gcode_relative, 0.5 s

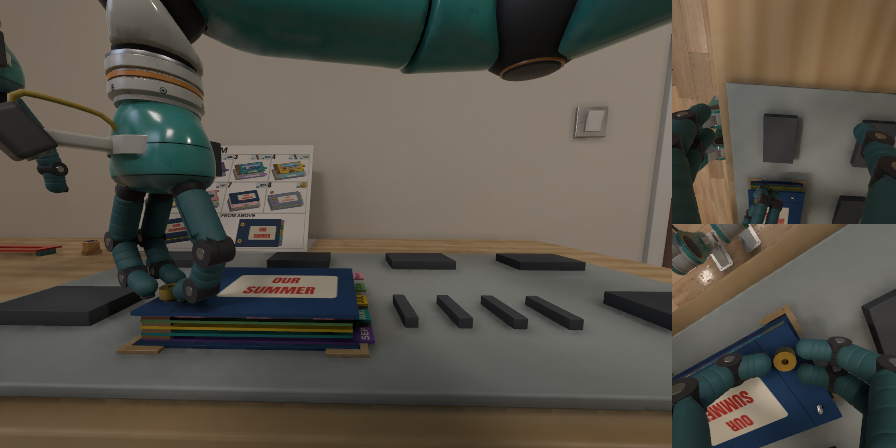R 377 140 39, 0 0 -100, 46 89 0, 19, tips 0 -18 130, 12 18 130, -12 18 131. L 416 361 143, 0 0 -100, 100 1 0, 124, tips 0 71 146, 12 -70 147, -12 -70 146. Base. Head 1 6. Camera 187 2 119, 99 2 -10, 2 -100 0

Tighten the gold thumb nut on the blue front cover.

T1 G91 G1 X1.2 Y0.7 Z0.1 A-0.3 B0.1 C54.2 S19.4
T2 G91 G1 X0.0 Y0.0 Z0.0 A0.0 B0.0 C0.0 S123.6
